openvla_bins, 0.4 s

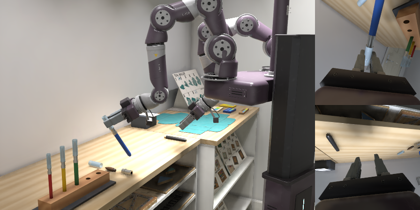R 118 94 1611, -69 67 26, -17 20 -97, 40. L -187 64 1301, -88 46 12, 8 39 -92, 19. Base. Camera 1396, 0 -98 -20

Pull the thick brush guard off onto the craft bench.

128 128 128 128 128 128 109 151 138 194 136 164 86 40 128 128 128
